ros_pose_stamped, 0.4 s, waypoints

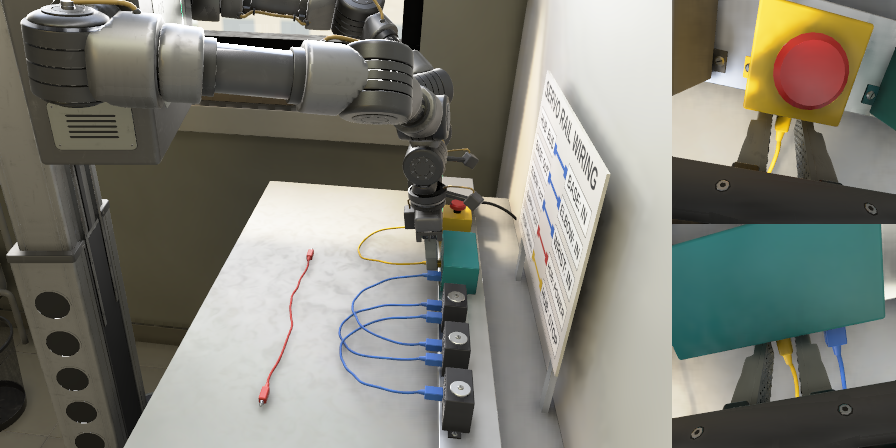R 583 -33 45, 14 -2 -99, -17 -99 0, 21. L 608 109 44, 13 -3 -99, -17 -98 1, 21. Base. Camera 363 -1007 681, 3 87 -50, 100 -3 1
right_pose: {position: {x: 0.5834, y: -0.0330, z: 0.0452}, orientation: {x: 0.994, y: -0.086, z: 0.072, w: 0.004}}
right_gripper: {position: 0.0207}
left_pose: {position: {x: 0.6082, y: 0.1089, z: 0.0442}, orientation: {x: 0.994, y: -0.087, z: 0.068, w: 0.009}}
left_gripper: {position: 0.0207}
base: {forward: 0.0000, left: 0.0000, turn_left: 0.000}

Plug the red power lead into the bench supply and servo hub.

right_pose: {position: {x: 0.5465, y: -0.0512, z: 0.0787}, orientation: {x: 0.988, y: -0.134, z: 0.071, w: 0.008}}
left_pose: {position: {x: 0.5761, y: 0.1096, z: 0.0779}, orientation: {x: 0.997, y: -0.039, z: 0.067, w: 0.006}}
base: {forward: 0.0002, left: 0.0000, turn_left: 0.000}
